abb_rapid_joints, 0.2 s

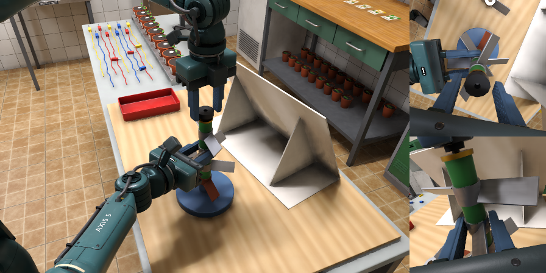R joints 64 5 -95 76 -27 -27 -81, 561 190 170, 67 72 -17, 73 -68 0, 33. L joints 115 26 -122 71 -62 80 157, 565 194 278, 0 0 -100, 85 53 0, 46. Torso joints 503. Camera 525 -356 656, 5 77 -63, 100 -6 0
T_ROB_R: MoveAbsJ [64.1,4.9,-95.3,75.9,-27.2,-27.2,-80.9], vmax, fine, tool0;
T_ROB_R: g_MoveTo 32.8;
T_ROB_L: MoveAbsJ [114.9,26.4,-121.7,70.6,-61.9,80.1,157.1], vmax, fine, tool0;
T_ROB_L: g_MoveTo 46.4;
Set_torso [502.9];

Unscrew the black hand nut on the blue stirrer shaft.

T_ROB_R: MoveAbsJ [64.1,5.0,-95.3,75.8,-27.1,-27.2,-81.0], vmax, fine, tool0;
T_ROB_R: g_MoveTo 0.0;
T_ROB_L: MoveAbsJ [114.1,26.9,-120.4,70.8,-63.2,80.4,147.6], vmax, fine, tool0;
